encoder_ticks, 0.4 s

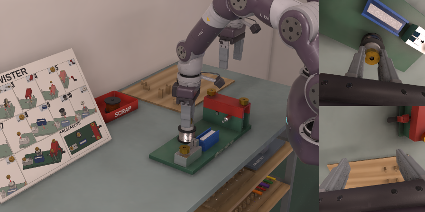R joints 34 19 11 116 0 33 -13, 345 -379 173, 0 0 -100, 34 94 0, 94. L joints -36 39 27 75 0 39 32, 433 -81 79, 0 0 -100, 7 100 0, 29. Torso joints 691. Base. Camera 194 1313 790, 21 -88 -43, -97 -23 2
2430,2267,2171,3373,2047,2426,1895,94,1640,2491,2353,2902,2050,2489,2411,29,691,0,0,2048

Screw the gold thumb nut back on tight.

2431,2267,2171,3373,2048,2426,1894,94,1641,2492,2352,2901,2050,2491,2296,25,691,0,0,2048
